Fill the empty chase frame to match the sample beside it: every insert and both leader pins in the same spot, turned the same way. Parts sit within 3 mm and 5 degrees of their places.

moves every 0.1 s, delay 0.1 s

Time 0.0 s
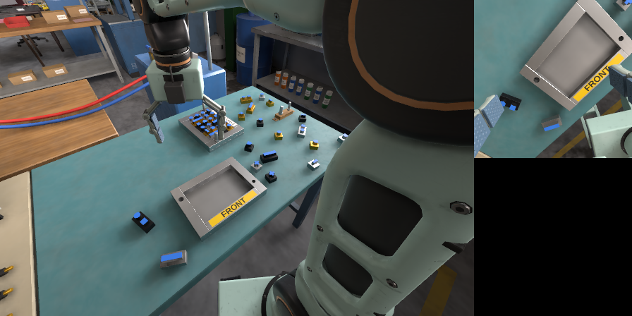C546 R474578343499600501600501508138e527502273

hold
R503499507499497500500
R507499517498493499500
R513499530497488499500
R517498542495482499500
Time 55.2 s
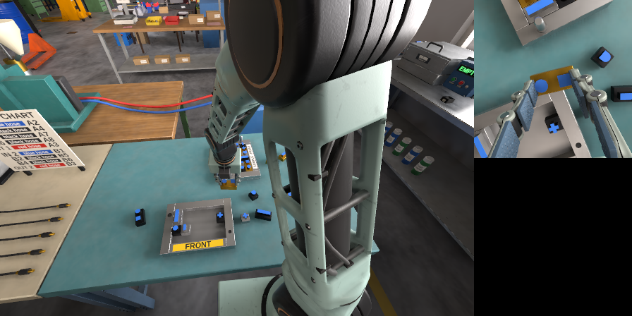C546 R492642356501597525600500498048e515507288

R458502455499496501500
R458503455500496501500
R459504455500496500500
R459505455499496500500
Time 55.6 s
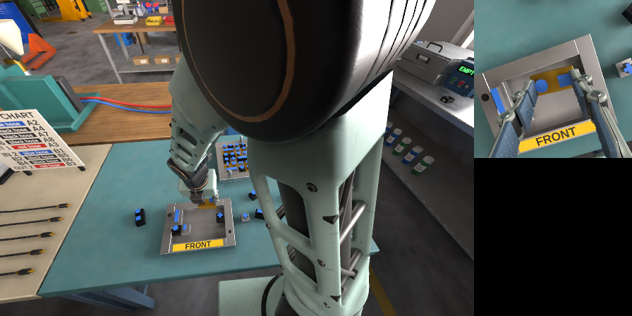C546 R474643336499597525600500504048e511506279

R460505457499496500500
R463506460500496500500
R471507469500497501500
R479508477500498501500
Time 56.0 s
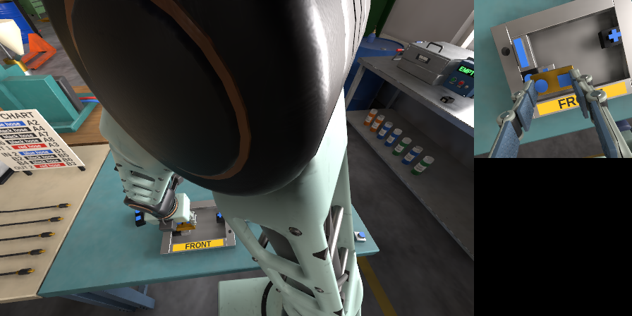C546 R457646318498597525600499510048e503507272

R490509489
R497509497
R501505501
R501502500
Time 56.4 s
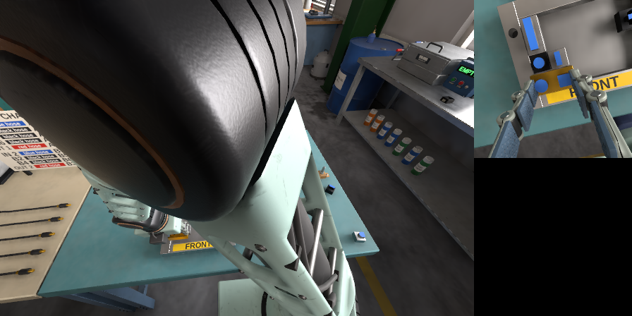C546 R454650314497597524599500511048e498510271

hold
R500500500
hold
hold
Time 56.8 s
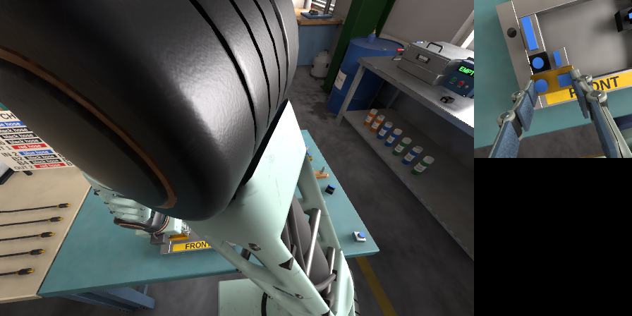C546 R454651314497597524599500511048e497510271

R499505499500499500500
R499512498
R499514499500499500500
R500512499
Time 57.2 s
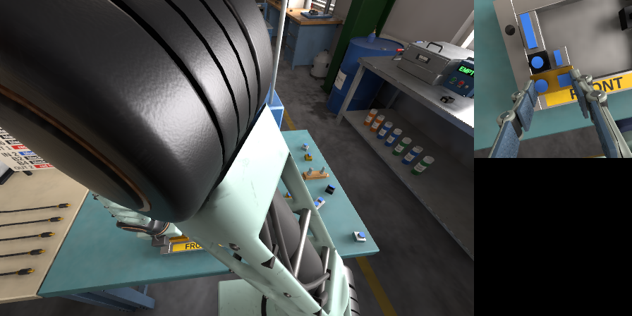C546 R453655313497597524599500512048e494511271

R500510500
R499510499
R498508499
R500506500
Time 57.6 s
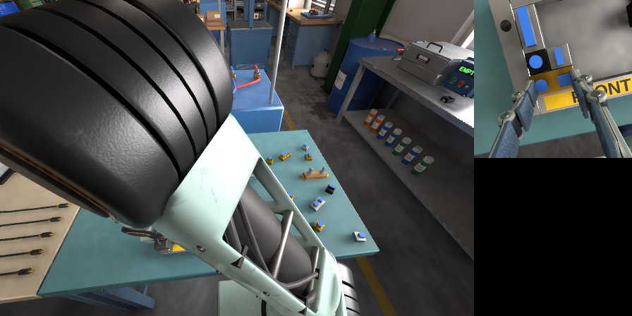C546 R453660313497597524599500512048e489514272

R500502500
hold
hold
R500501500500500500514
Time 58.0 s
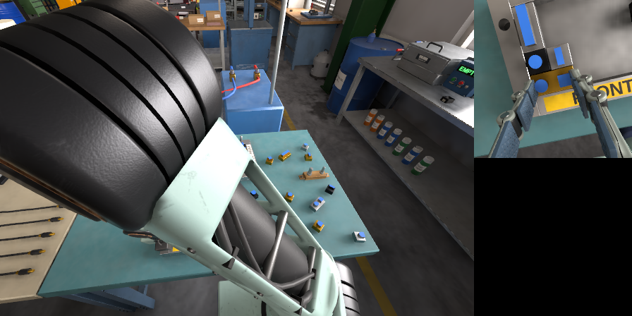C546 R453661313497597524599500512048e487515272

R500501500500500500507
hold
hold
R500495500
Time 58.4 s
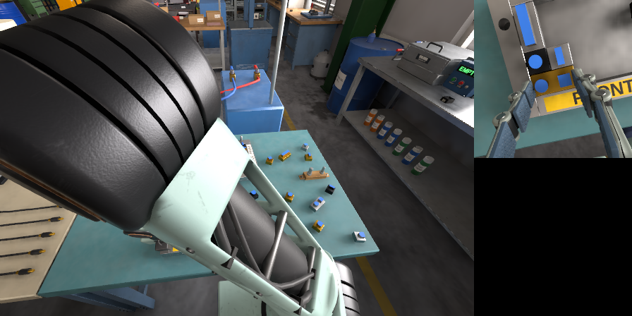C546 R453661313497597524599500512055e487515272

R500485500
R507480506500501500500
R520484516500503500500
R532490528499505500500
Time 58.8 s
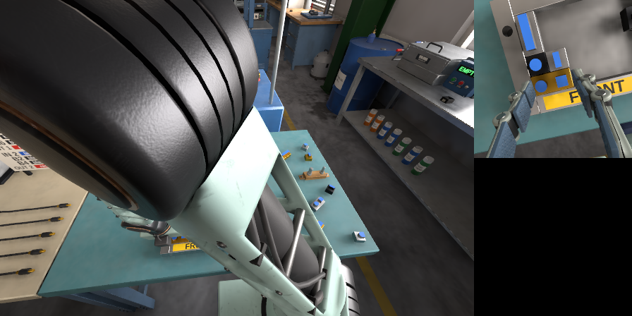C546 R455655315497597524599501511055e492512272

R541493536499506499500
R546494540500507499500
R546495540500507500500
R545496540500507500500
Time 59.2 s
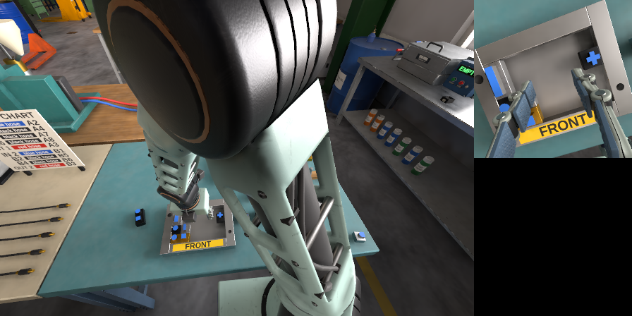C546 R473652331499597524600500502055e502509279

R547497541501507499500
R546497541501507499500
R547497542500508500500
R547498542500508500500
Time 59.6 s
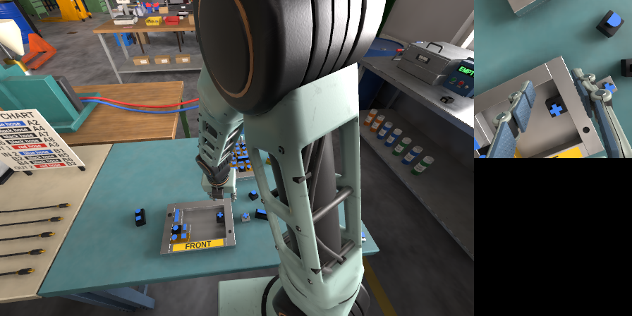C546 R493651349502597524600500491055e511509288

R546498541501507499500
R546498540501507499500
R547499541500507500500
R547499542500507500500
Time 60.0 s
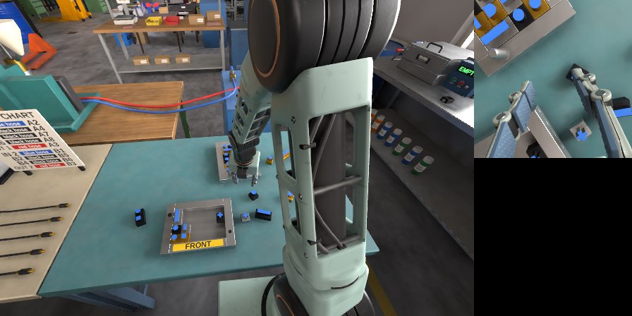C546 R514650367505597523598500481055e519511299

R548499542501507500500
R546499541501507499500
R547500542501508499500
R547500542501507500500
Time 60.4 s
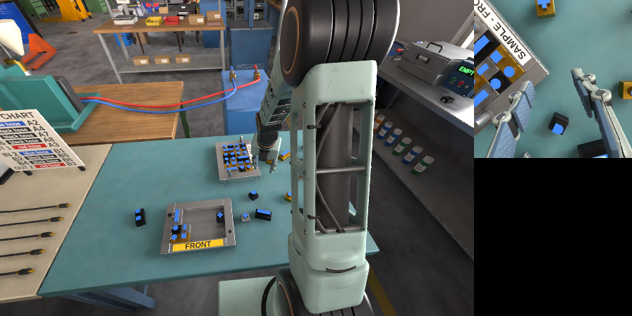C546 R534649385507597522595500470055e528515310

R546500541501507500500
R546500541501507499500
R547501542501507499500
R547501542501507500500
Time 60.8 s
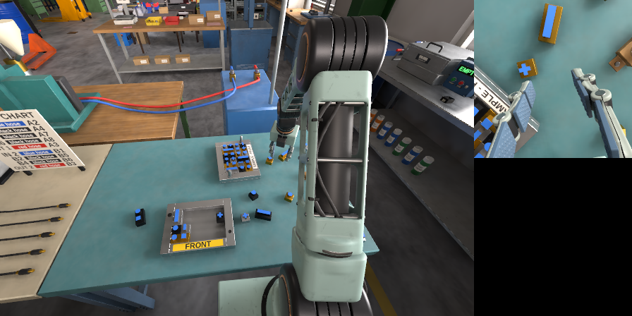C546 R554650403510597522592500460055e537523321

R547501542501507500500
R547502542501507500500
R547503542501507499500
R546504540501507499500
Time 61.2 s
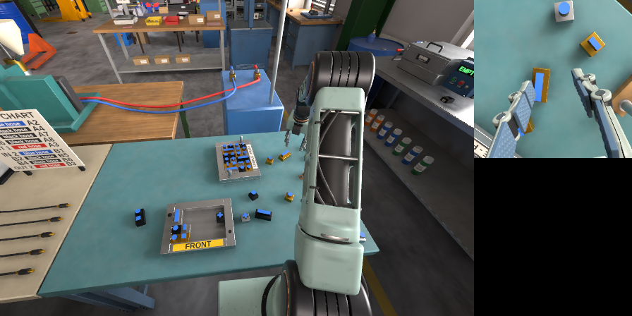C546 R575650421511597520587500451055e546536332

R543504539501507499500
R537505534501506500500
R529506527502504500500
R518508516502503499500
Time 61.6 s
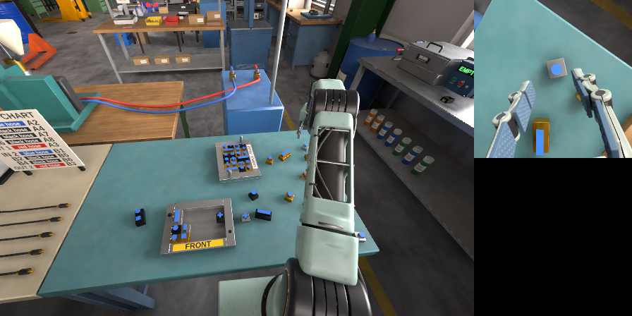C546 R592652436513597518582500443055e555558342

R507508507
R501507503
hold
hold
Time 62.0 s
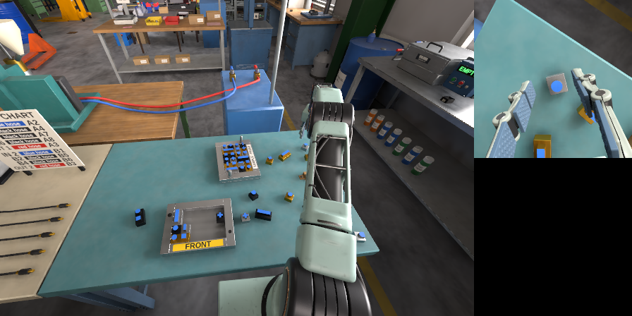C546 R595656439514597519581500441055e558567345

R500500500
hold
R499505497500500500477
R497513493
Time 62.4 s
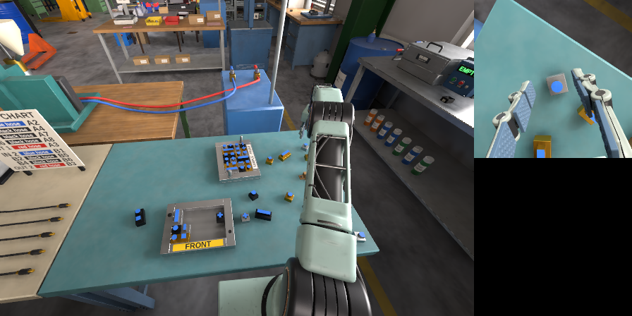C546 R595656439514597520581500441055e558566345

R496518492
R498516495
R499511498
hold
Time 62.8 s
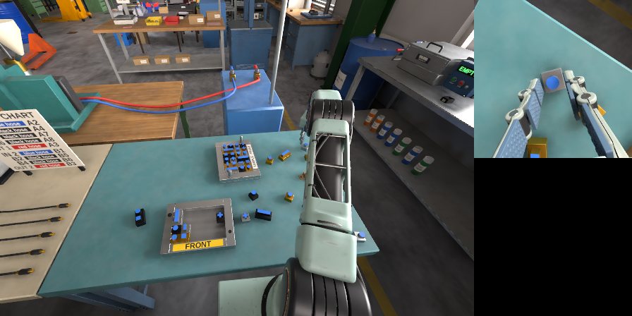C546 R594662436514597520581500441032e557565344

R500501500
hold
hold
R500500500500499500476
hold
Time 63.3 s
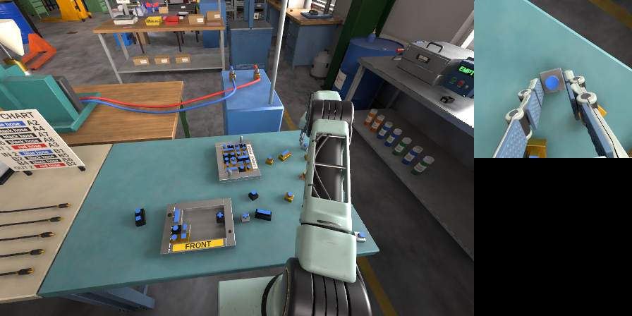C546 R594663436514597520581500442030e557565345

R500500500500500500500
hold
hold
R500500500
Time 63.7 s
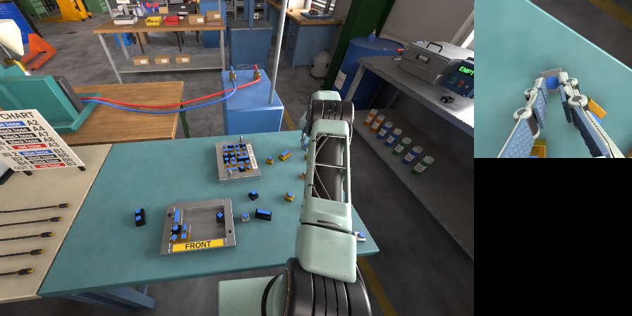C546 R594663436514597520581500442017e557565345

R500490500
R500472500
R500467500
R500482500
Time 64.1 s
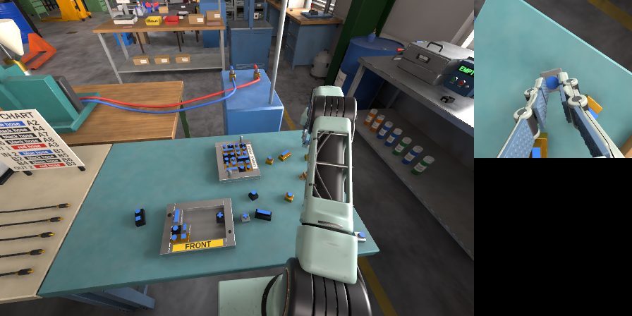C546 R594656436514597520581500442017e557562344

hold
hold
hold
R488496489500498500500
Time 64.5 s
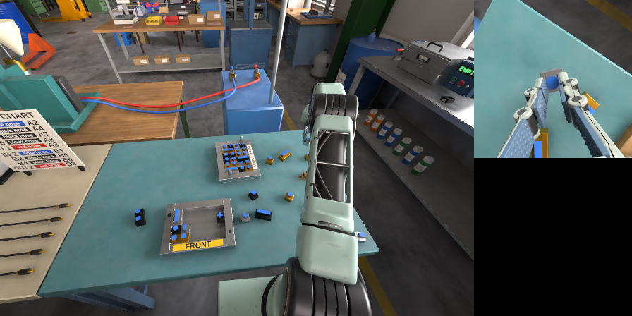C546 R594654436514597519581500442017e557561343

R474494477500495500500
R463492467500493500500
R458493462500492500500
R456494460499491500500
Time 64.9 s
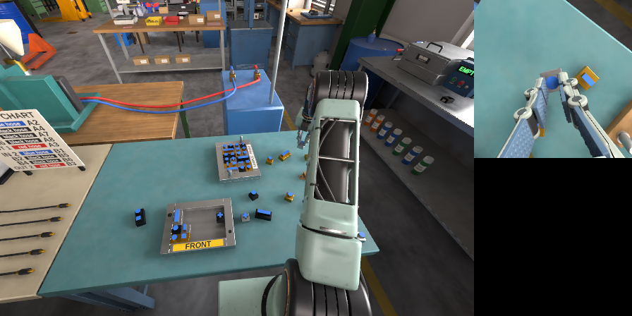C546 R582652426513597522586500448017e552546338

R455493460498491501500
R454494459498491501500
R456494460499491500500
R455495460499491500500
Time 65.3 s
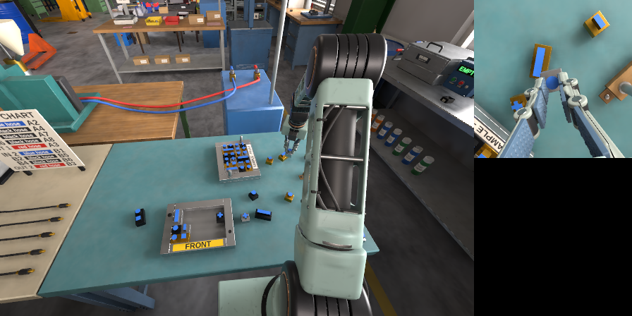C546 R563649408510597523592500460017e543529326

R455495460499492501500
R455495460499491501500
R455495460499491500500
R455496460498491500500
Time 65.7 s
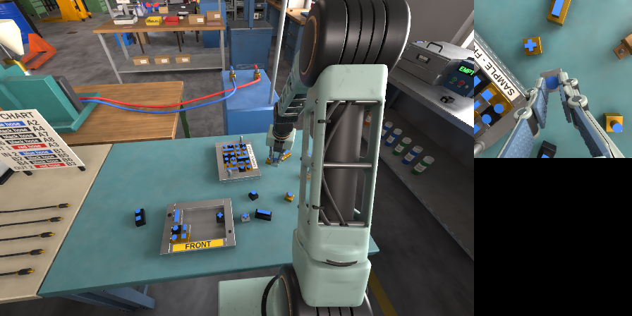C546 R543647391507597525596500473017e535518314

R455496460498491500500
R456496461499491500500
R455497460500491500500
R455497460500492501500
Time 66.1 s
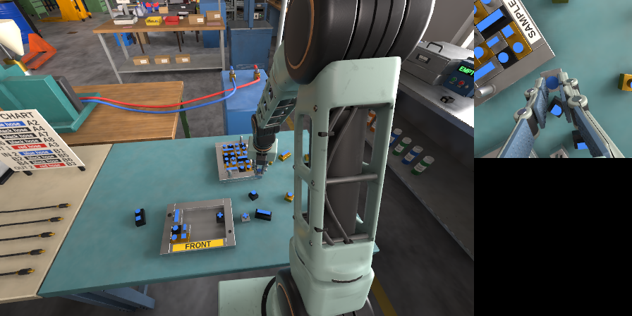C546 R524646374504597525599500487017e528511302

R455498460499491501500
R455499460499491500500
R456500461499491500500
R457501462499492500500
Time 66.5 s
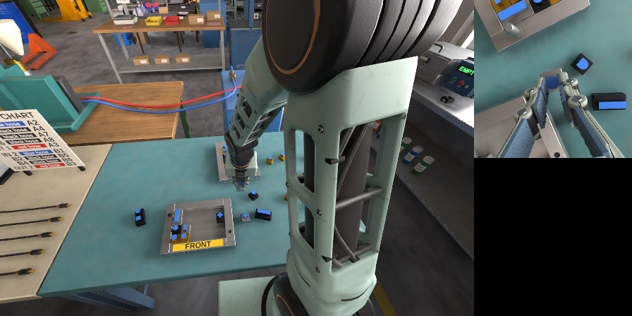C546 R504645356500597525600500500017e522507291

R462502466499492500500
R469504473500494501500
R479507481500496501500
R489509490
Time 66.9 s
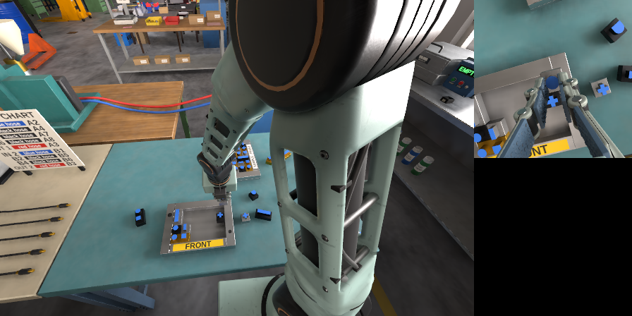C546 R489647343498597525600500510017e517506285

R497509497499499500500
R500507500
R500503501
hold
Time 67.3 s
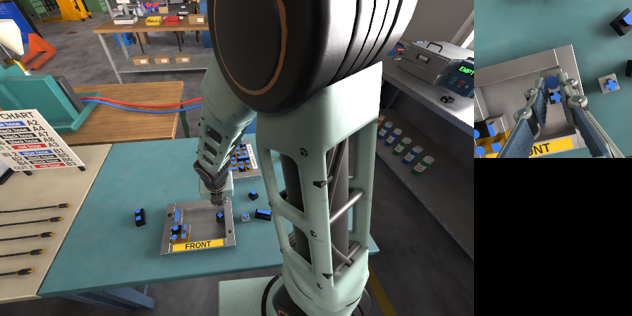C546 R487650342497597524599500511017e513507286

R500500500
hold
hold
R498500500
R496501500
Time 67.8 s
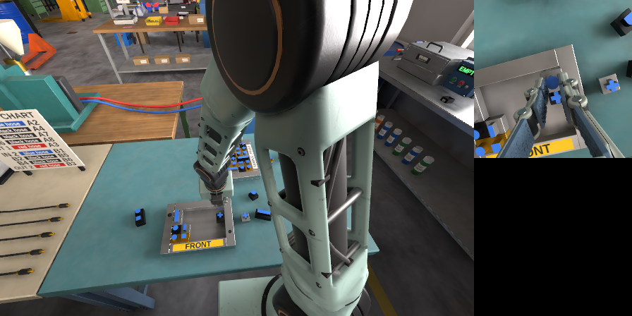C546 R487651342497597524599500511017e513507287

R497507500500499500500
R499512500
R501514500
R501512500
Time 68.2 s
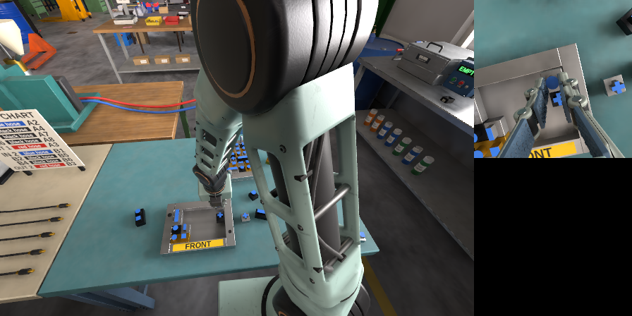C546 R486654342497597524599500512017e510509289

R500511500
R501512500
R501509501
R501506500
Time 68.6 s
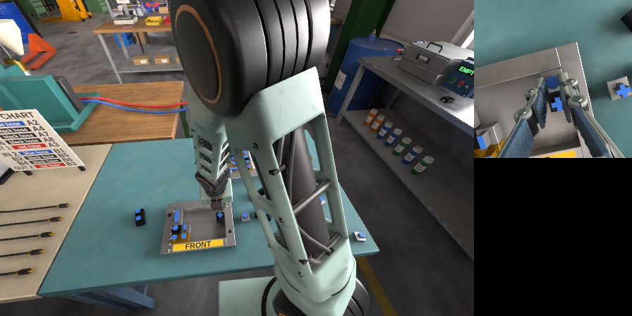C546 R486660342497597524599500512017e505512292

R500503500
hold
hold
R500501500500500500515
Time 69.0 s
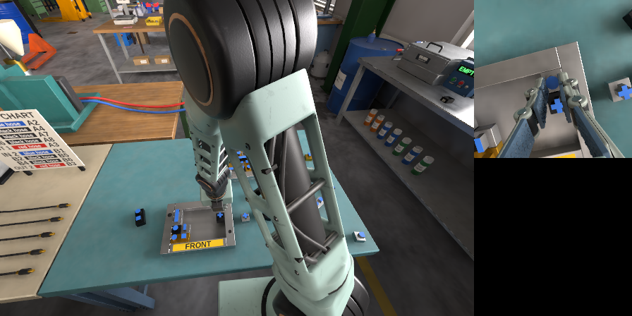C546 R486661342497597524599500512017e504513293

R500501500500500500510
hold
hold
R501494500
